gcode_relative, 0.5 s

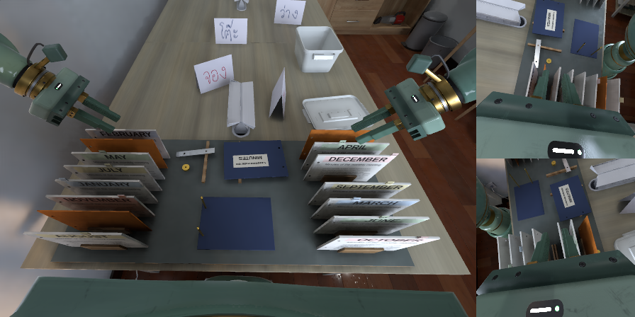R 450 -266 1005, 0 64 -77, 100 0 1, 26. L 464 314 1005, 0 -64 -77, -100 0 -1, 26. Base. Head 2 56. Camera 144 2 1342, 56 2 -83, 3 -100 0

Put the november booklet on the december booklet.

T1 G91 G1 X4.0 Y-0.8 Z-72.7 A0.0 B0.1 C0.6 S25.8
T2 G91 G1 X-85.6 Y-0.2 Z-23.0 A0.0 B0.0 C0.5 S25.8
